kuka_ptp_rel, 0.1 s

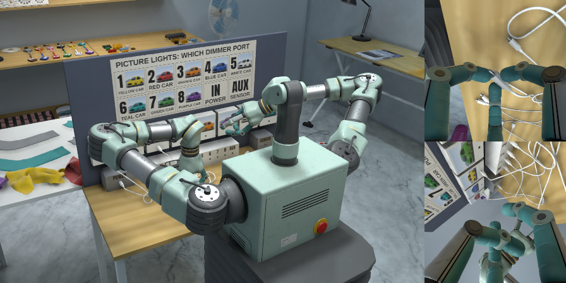R joints 124 60 -119 126 -101 29 72, 505 -139 244, 51 66 -54, -85 32 -42, 29, tips 0 29 103, 16 10 147, -17 9 146. L joints 101 25 -99 118 -115 99 90, 406 67 92, 1 1 -100, 88 48 2, 14, tips 0 16 132, 12 -7 133, -12 -7 132. Torso joints 283. Base. Camera -667 623 924, 76 -45 -47, -51 -86 0

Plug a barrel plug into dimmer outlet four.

R: PTP_REL {A1 -0.33, A2 -0.72, A3 0.27, A4 0.12, A5 -1.69, A6 -0.06, A7 2.05}
R: GRIP(28.7)
L: PTP_REL {A1 0.86, A2 -0.48, A3 -0.23, A4 -0.72, A5 0.00, A6 -0.39, A7 -3.32}
L: GRIP(10.5)
